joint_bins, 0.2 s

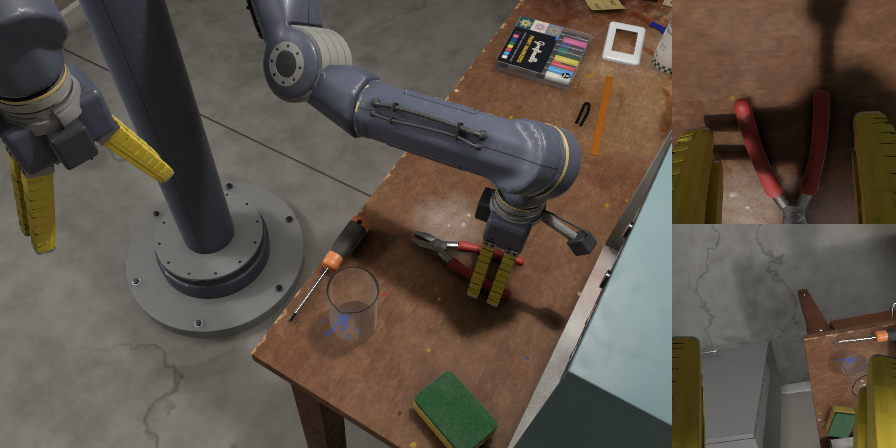R joints 88 13 -80 83 130 -123 86, 629 0 300, 0 0 -100, -44 90 0, 110. L joints 52 1 48 60 7 -122 -131, 668 487 23, -1 0 -100, 75 -66 0, 97. Camera 1083 165 819, -57 11 -82, 25 97 -4

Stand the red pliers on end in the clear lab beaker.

128 128 128 128 128 128 128 255 125 130 126 123 129 135 128 221
